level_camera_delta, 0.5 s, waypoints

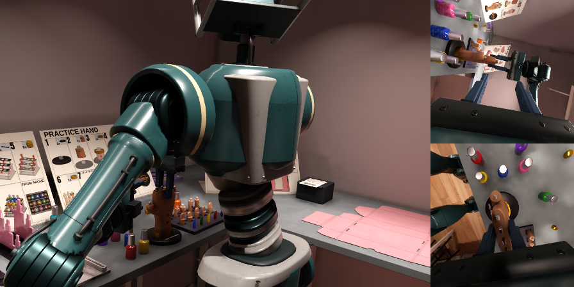R -123 384 1210, 0 100 0, -80 0 59, 26. L -172 344 1046, 26 0 97, 0 -100 0, 56. Base. Camera 527, 1 18 98, 100 -7 0

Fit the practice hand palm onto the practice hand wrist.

R500499500500500500514 L500500500 B500500500
